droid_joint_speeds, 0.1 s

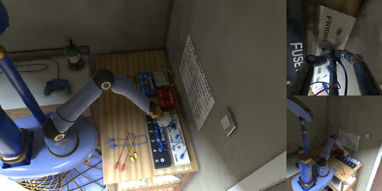R joints -25 47 -20 102 -155 1 -172, 673 52 848, 59 -11 -80, 76 -26 60, 5, tips 0 -6 143, 12 3 147, -13 4 147. Torso joints 530. Base. Camera 350 -536 2098, 12 55 -83, 99 -15 4

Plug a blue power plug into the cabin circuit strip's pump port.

[-0.10, 0.11, -0.10, -0.04, 0.09, 0.00, 0.08, 1.00, 0.000, -0.032, 0.005, 0.024, 0.018, 0.021, -0.030, 0.015, 0.019, 0.000, 0.000, 0.000, 0.00]
